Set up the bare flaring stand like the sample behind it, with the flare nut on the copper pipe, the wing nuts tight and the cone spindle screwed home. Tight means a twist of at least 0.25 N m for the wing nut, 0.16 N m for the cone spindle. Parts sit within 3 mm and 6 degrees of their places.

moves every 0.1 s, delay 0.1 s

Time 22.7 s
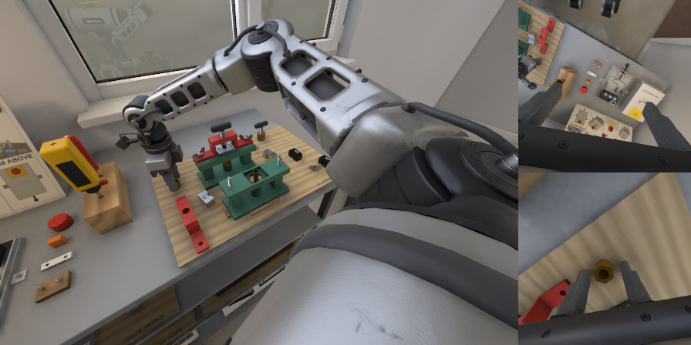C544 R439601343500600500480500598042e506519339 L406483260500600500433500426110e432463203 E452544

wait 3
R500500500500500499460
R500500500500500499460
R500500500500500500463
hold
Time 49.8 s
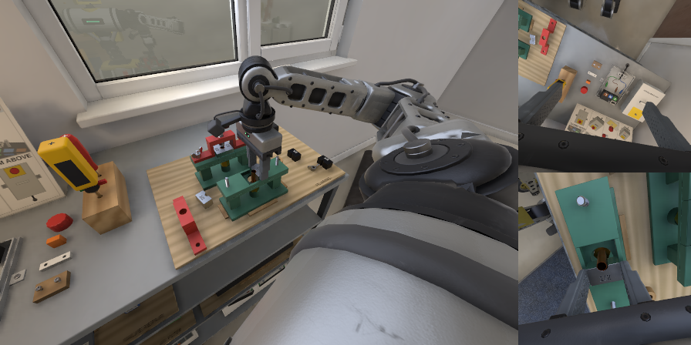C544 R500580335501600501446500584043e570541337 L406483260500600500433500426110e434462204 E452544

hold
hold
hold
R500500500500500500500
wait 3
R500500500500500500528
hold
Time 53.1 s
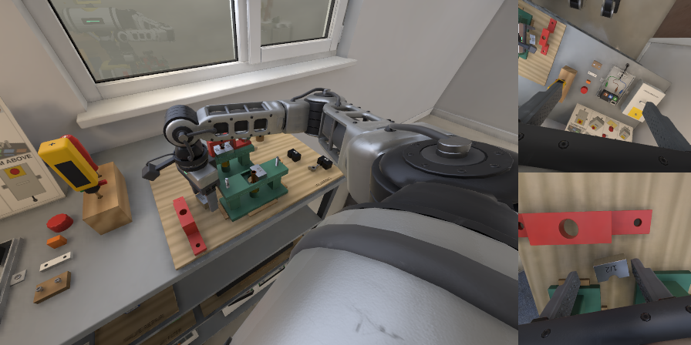C544 R465599326500600500430500571071e535547344 L406483260500600500433500426110e434462203 E452544

hold
hold
R500500500500499500460
R500500500500499500460
R500500500500500500460
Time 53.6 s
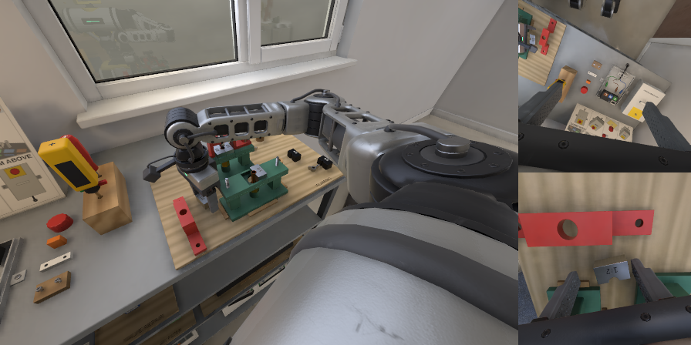C544 R465599326499600500429500570053e535547344 L406483260500600500433500426110e434462203 E452544

R500500499500500500460
R500498499500500500490
R500488499500500500490
R500473500500501500490
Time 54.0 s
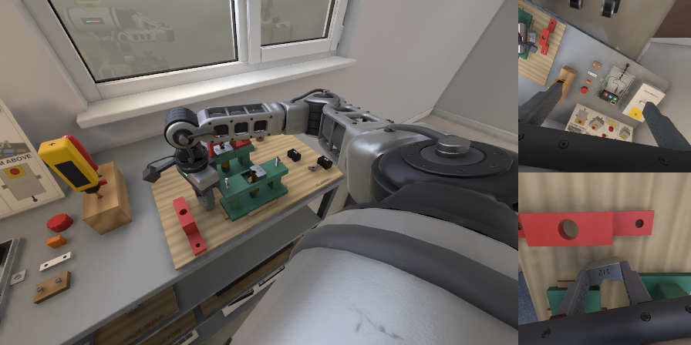C544 R465599326500600500429500571043e535547344 L406483260500600500433500426110e434462203 E452544

R501457501500502500500e498480504
R503445502500504500500
R514442503500507500500
R526446504500508500500e521469502
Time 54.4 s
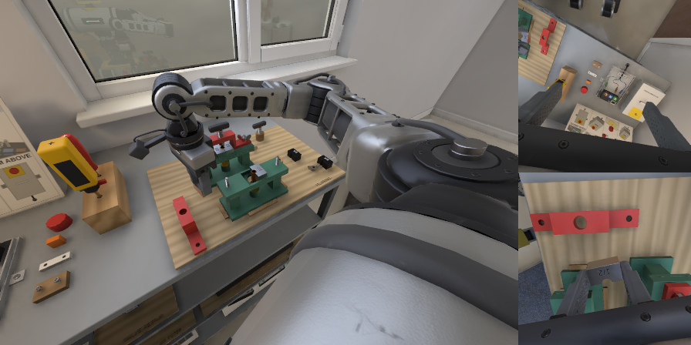C544 R465581326499600500431500573043e534539345 L406483260500600500433500426110e434462204 E452544

R542464506500508500500
R553486508500508499500
R549508508499507499500
R537521506499506499500
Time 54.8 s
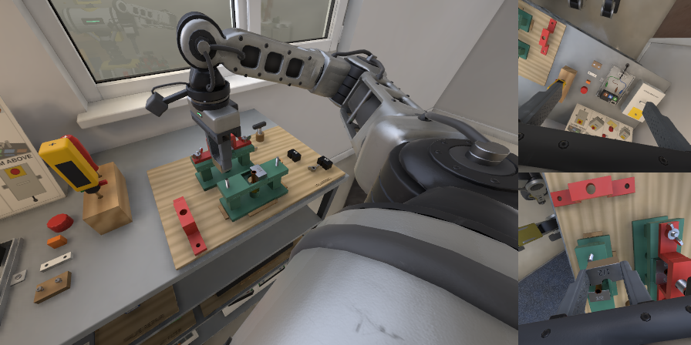C544 R485567329499600500442499581043e556532343 L406483260500600500433500426110e434462203 E452544

R521523503
R507519501500501500500
R501511500
hold
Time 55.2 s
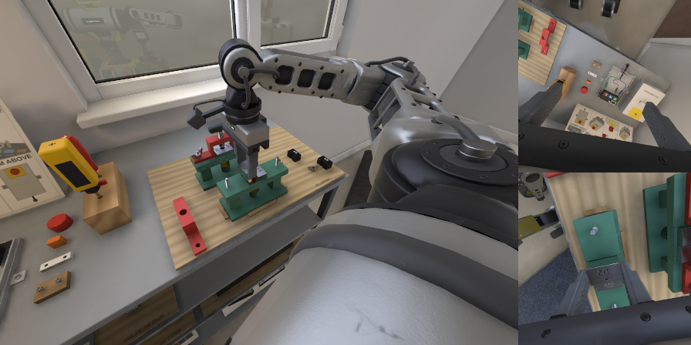C544 R493575331500600500445500584043e563533341 L406483260500600500433500426110e434462203 E452544

hold
hold
R500500500
R502501501501501500500
R503502501
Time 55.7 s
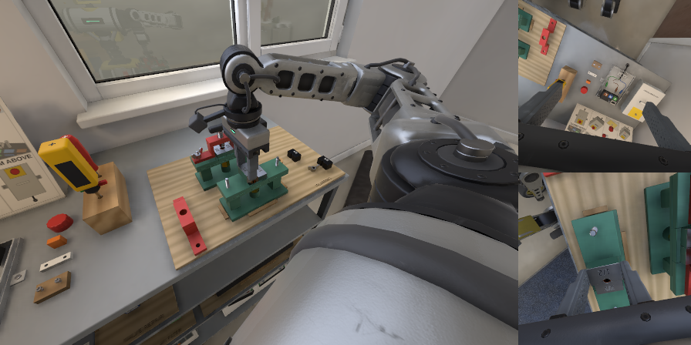C544 R493576331500600500446500584043e563533341 L406483260500600500433500426110e434462203 E452544

R504503500500500499500
R503503500500500499500
R501503500
R500504499
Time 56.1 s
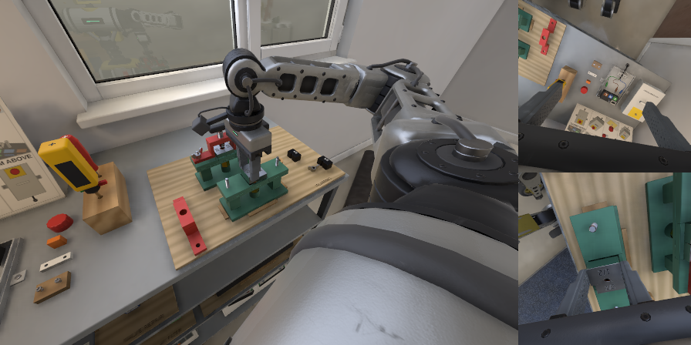C544 R494578331501600501446500584043e565534340 L406483260500600500433500426110e434462203 E452544

R500504499
R500504500
R500505500
R500505500
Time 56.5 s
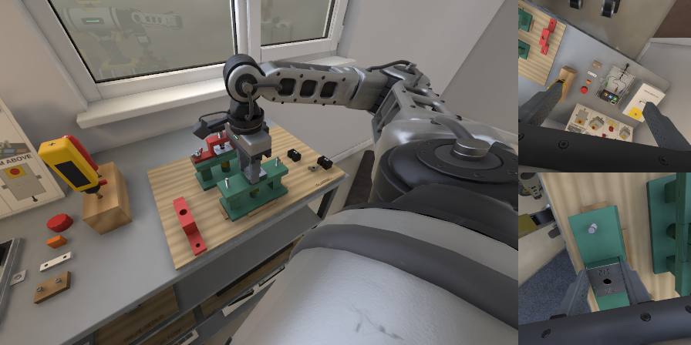C544 R494580331501600501446500584043e565534340 L406483260500600500433500426110e434462203 E452544

R500504499
R500503499
hold
hold
R500499500
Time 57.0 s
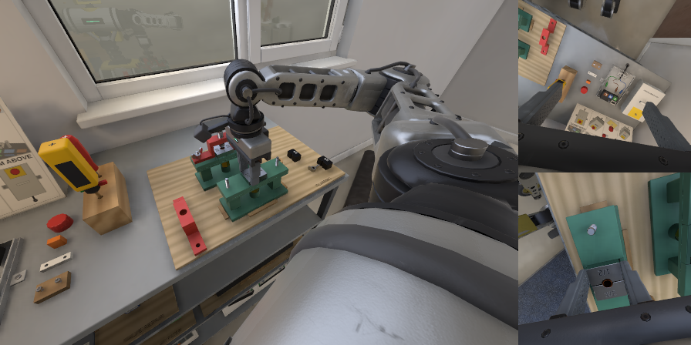C544 R494581331500600501446500584043e565534340 L406483260500600500433500426110e434462203 E452544

hold
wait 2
R500500500500500500517
hold
hold
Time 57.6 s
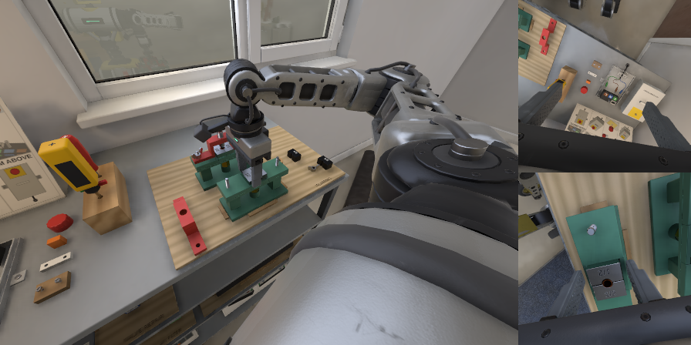C544 R494581331501600501446500584060e565534340 L406483260500600500433500426110e434462203 E452544

hold
R499497499500501500500
R498488498500505500500
R489482494500514500500
R472484486500531500500
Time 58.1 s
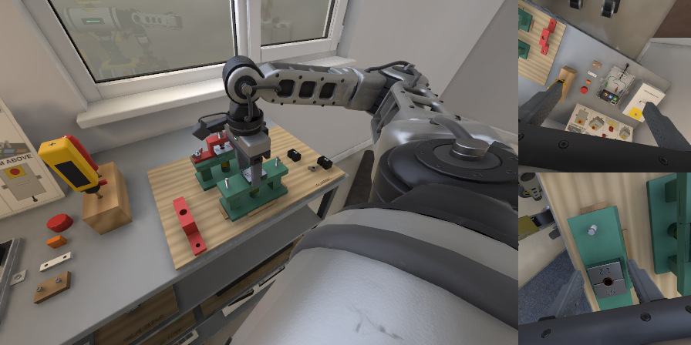C544 R493577330501600501452500588060e562534341 L406483260500600500433500426110e434462203 E452544

R459491480500544500500
R456499479500549500500
R458505479500551501500
R459508479500552501500e454502502
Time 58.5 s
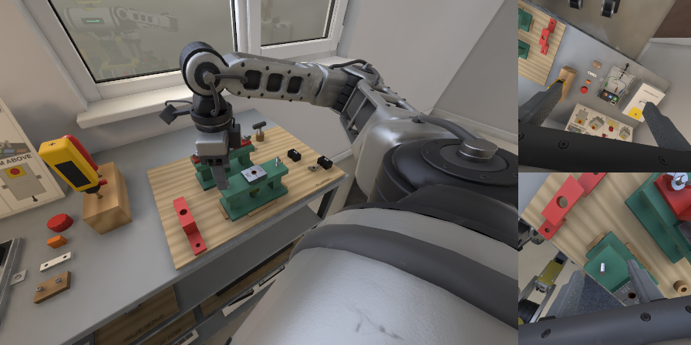C544 R476575322501600500515500599060e539536346 L406483260500600500433500426110e434462203 E452544

R460512479500550501500
R463517481500544500500
R471521484500534500500
R484521491500520501500
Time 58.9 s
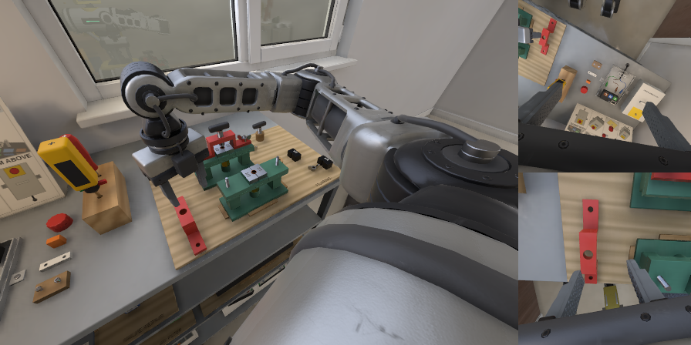C544 R461579314501600500571500570060e524537345 L406483260500600500433500426110e434462204 E452544

R494517497500509501500
hold
R500502500
hold
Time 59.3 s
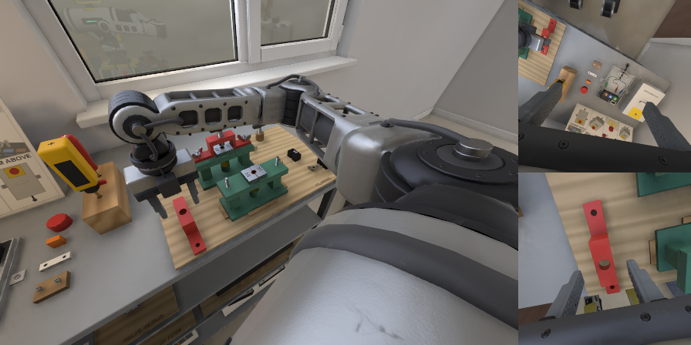C544 R456586311500600500584500555060e520541344 L406483260500600500433500426110e434462203 E452544

hold
R499505501500501500488
R498510501
R499512501
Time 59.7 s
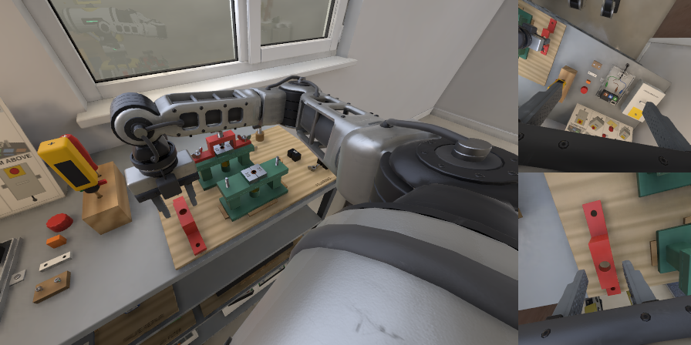C544 R456588311500600500584500554048e520541344 L406483260500600500433500426110e434462204 E452544

R499513501
R500512501
R500509500
hold
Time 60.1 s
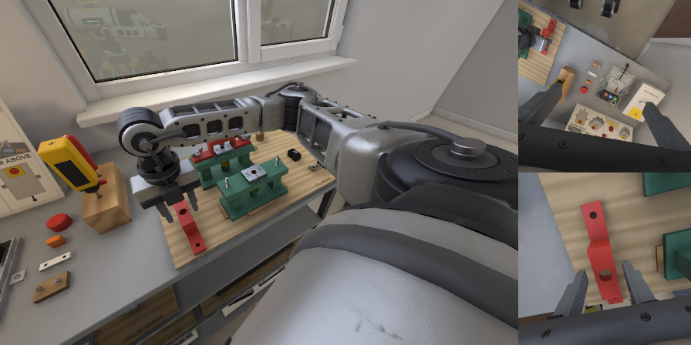C544 R456593312500600500584500554048e520544343 L406483260500600500433500426110e434462204 E452544

hold
hold
R500500500500500501460
R500500500500500501460
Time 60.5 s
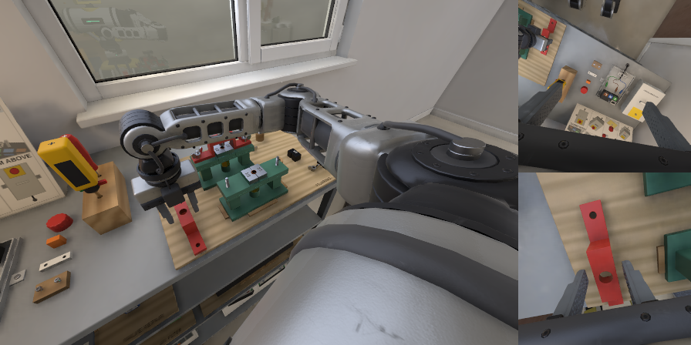C544 R456594312500600500584500554047e520544343 L406483260500600500433500426110e434462204 E452544

R500500500500500500467
hold
R500493500500498500500
R500481500500494500500
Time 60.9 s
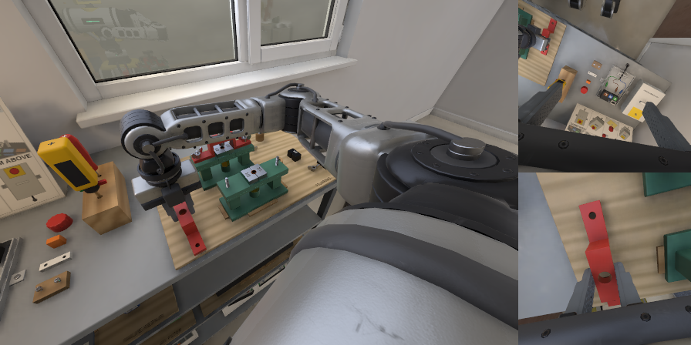C544 R456593312500600500583500555028e521544343 L406483260500600500433500426110e434462203 E452544

R501463499500487500500
R503447498500476500500
R510439499501466500500e504460504
R521440499501460500500e516451504
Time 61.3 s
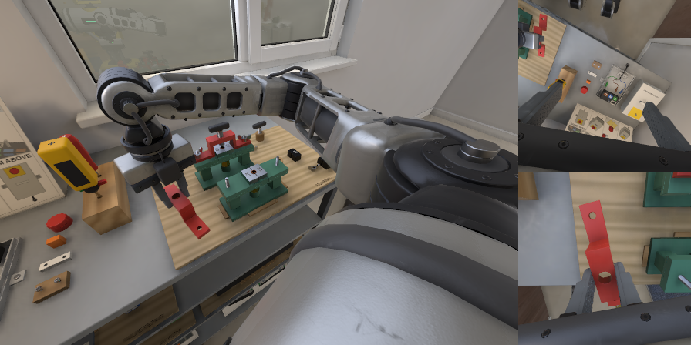C544 R458573311500600500559500581028e521533344 L406483260500600500433500426110e434462203 E452544

R536453502500457500500e534461504
R553473506500455500500e553480503
R560489516500455500500
R557496528500457499500
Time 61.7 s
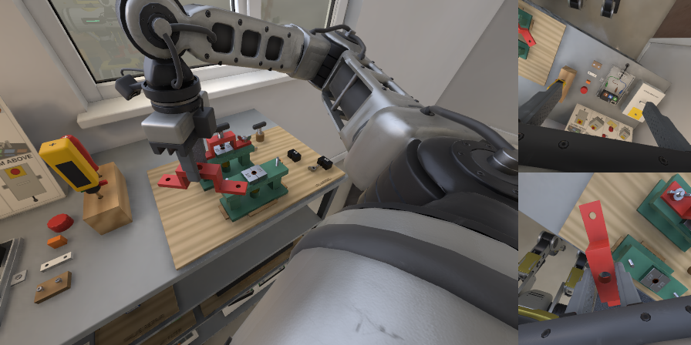C544 R479559315499600501496499600028e542523345 L406484260500600500433500426110e434462203 E452544

R547500536500462499500
R537505539500469499500
R526509533500479499500
R514512521501488499500
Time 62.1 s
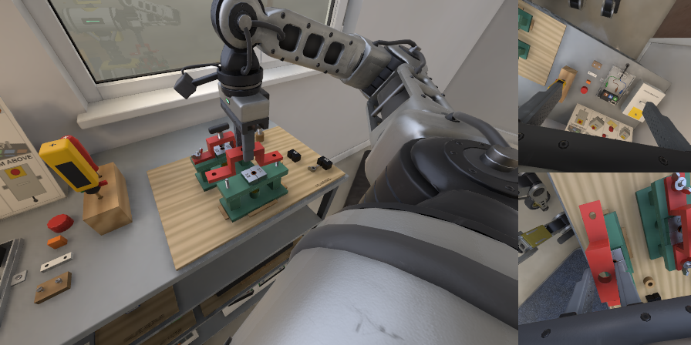C544 R495561330499600500450500587028e564528340 L406484260500600500433500426110e434462203 E452544

R506510510501494500500
hold
hold
hold
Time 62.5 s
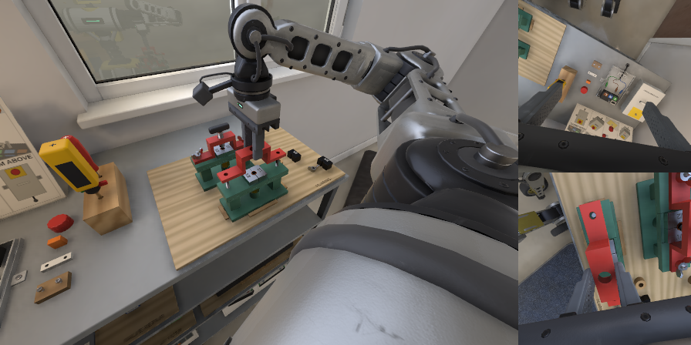C544 R497564332499600501446499584028e566529339 L406484260500600500433500426110e434462203 E452544

R500500500
R500501500499500499500
R500502499
R499503499
R500504500
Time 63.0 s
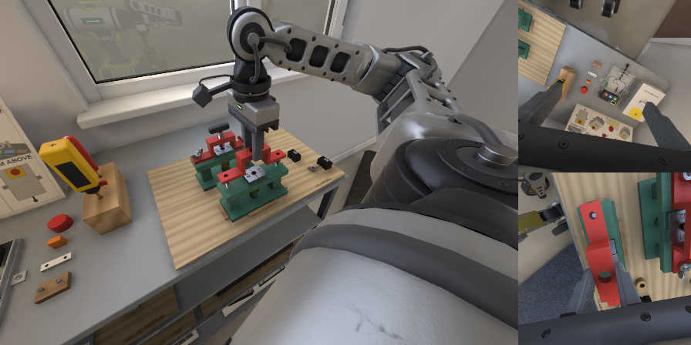C544 R497565332500600500446500584028e566529340 L406484260500600500433500426110e434462203 E452544

R500504500
R500504500
R500504500
R500504501
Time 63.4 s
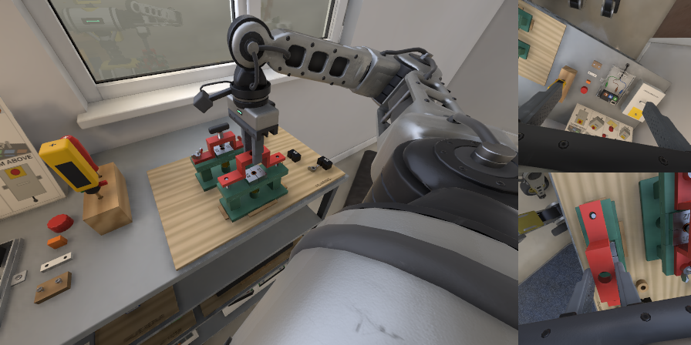C544 R497568332500600500446500584028e566529339 L406484260500600500433500426110e434462203 E452544

R500504500
R501504500
R500504500
R500504500
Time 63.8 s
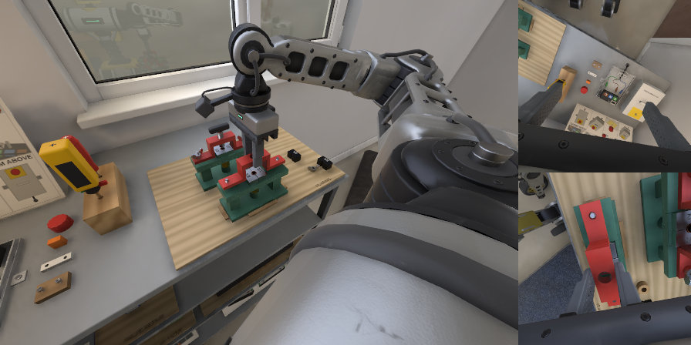C544 R497570333500600500446500584028e567530339 L406484260500600500433500426110e434462203 E452544

R500504500
R500504500
R500504499
R501504499
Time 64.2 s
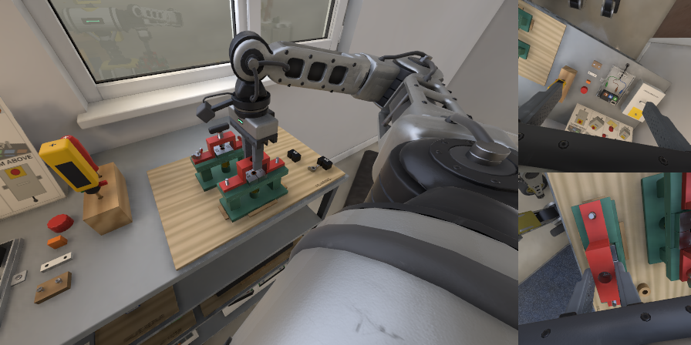C544 R497573332500600500446500584028e567531339 L406484260500600500433500426110e434462203 E452544

hold
R500501500
hold
hold
R500499500
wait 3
R500500500500500500516
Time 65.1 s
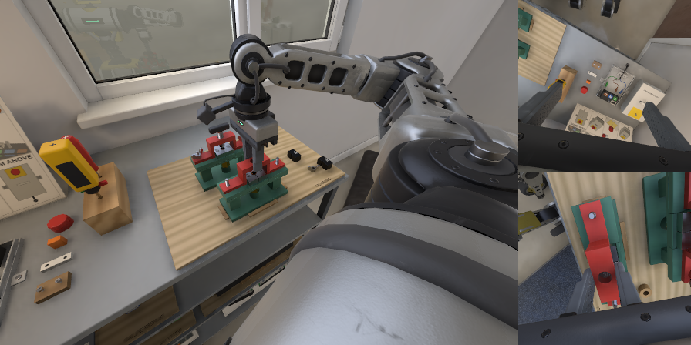C544 R497573332500600500446500584028e567531339 L406484260500600500433500426110e434462203 E452544

hold
hold
hold
R500496500
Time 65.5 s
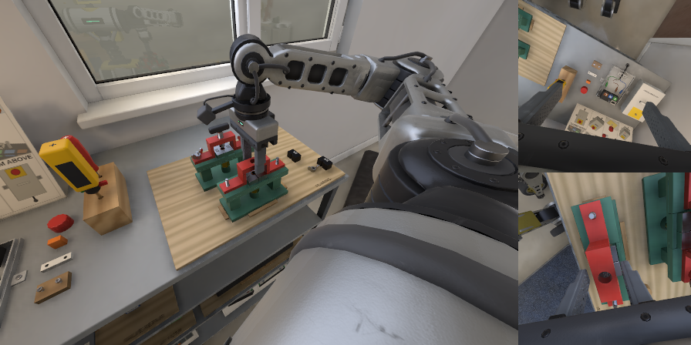C544 R497573332500600500446500584044e568531339 L406484260500600500433500426110e434462203 E452544

R500488501500501499500
R499482510500506499500
R497484531499515498500
R497489548498524496500
